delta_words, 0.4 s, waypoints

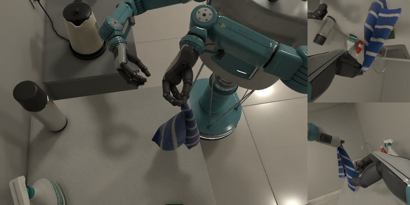R -13 653 405, 80 35 -48, -37 -34 -86, 22, tips 15 28 124, 21 65 125, 4 65 125. L 83 494 237, 9 -15 -98, 79 -59 16, 0, tips 13 -47 124, 22 -51 126, 3 -51 125. Camera 1749, 2 90 43, 100 -3 0

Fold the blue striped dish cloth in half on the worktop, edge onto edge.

R right 16 down 9 near 17 cw 4 tipright 3 close 1t500500500i500500500m500500500 L right 0t508463478i495529483m502514491
